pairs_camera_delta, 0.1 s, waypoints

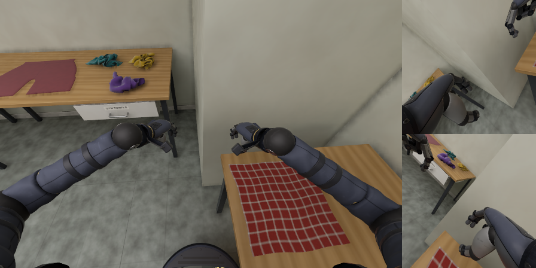R 144 35 633, -5 51 86, -29 -83 47, 49, tips 15 15 124, 24 79 125, 6 79 125, -10 40 66, -21 39 59. L -126 26 642, 7 51 86, -38 81 -45, 49, tips 15 -15 125, 23 -79 126, 6 -79 125, -10 -41 66, -22 -39 59. Base. Head 0 50. Camera 670, 0 -64 -77

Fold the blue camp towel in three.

R: position x=+0 y=+1 z=-2 rotation rx=+0.5 ry=+0.5 rz=+0.5 grip=+1 thumb thumb_x=+0 thumb_y=+0 thumb_z=+0 ring ring_x=+0 ring_y=+1 ring_z=+0 little little_x=+0 little_y=+0 little_z=+0 | L: position x=+0 y=+1 z=-2 rotation rx=+0.4 ry=-0.2 rz=-0.5 grip=+1 thumb thumb_x=+0 thumb_y=+0 thumb_z=+0 ring ring_x=+0 ring_y=+0 ring_z=+0 little little_x=+0 little_y=+0 little_z=+0 | base forward=-1 left=+0 turn_left=-2.3 | head pan=+0.0 tilt=+0.2
